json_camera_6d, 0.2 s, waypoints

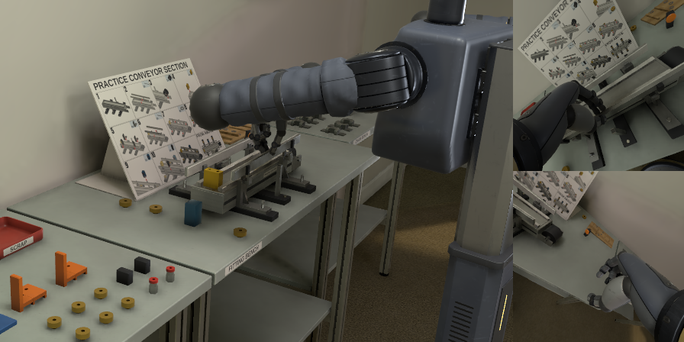R 331 -224 2084, -7 94 33, -88 -22 42, 22, tips 15 21 124, 15 73 125, 7 44 74, -10 40 66, -21 39 60. L 29 -54 1821, -5 93 37, 89 21 -41, 5, tips 15 -37 124, 23 -57 125, 6 -57 125, -10 -43 56, -22 -42 51. Base. Camera 684, 7 -94 -33
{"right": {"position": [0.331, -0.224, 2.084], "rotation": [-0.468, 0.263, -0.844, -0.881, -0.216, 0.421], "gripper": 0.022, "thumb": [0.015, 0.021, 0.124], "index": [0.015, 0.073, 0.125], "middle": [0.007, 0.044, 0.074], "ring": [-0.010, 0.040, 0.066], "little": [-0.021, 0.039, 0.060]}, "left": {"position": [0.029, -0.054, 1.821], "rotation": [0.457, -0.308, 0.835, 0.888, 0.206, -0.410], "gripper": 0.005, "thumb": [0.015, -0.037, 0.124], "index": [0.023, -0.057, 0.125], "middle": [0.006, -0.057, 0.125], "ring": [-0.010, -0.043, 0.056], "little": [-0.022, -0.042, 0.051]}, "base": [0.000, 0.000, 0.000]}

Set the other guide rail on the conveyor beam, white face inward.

{"right": {"position": [0.331, -0.224, 2.083], "rotation": [-0.468, 0.264, -0.844, -0.881, -0.216, 0.421], "gripper": 0.022, "thumb": [0.015, 0.020, 0.124], "index": [0.015, 0.073, 0.125], "middle": [0.007, 0.044, 0.074], "ring": [-0.010, 0.040, 0.066], "little": [-0.021, 0.039, 0.060]}, "left": {"position": [0.030, -0.051, 1.823], "rotation": [0.464, -0.302, 0.833, 0.885, 0.207, -0.418], "gripper": 0.000, "thumb": [0.017, -0.054, 0.118], "index": [0.021, -0.048, 0.121], "middle": [0.005, -0.049, 0.121], "ring": [-0.010, -0.043, 0.056], "little": [-0.021, -0.042, 0.051]}, "base": [0.000, 0.000, 0.000]}
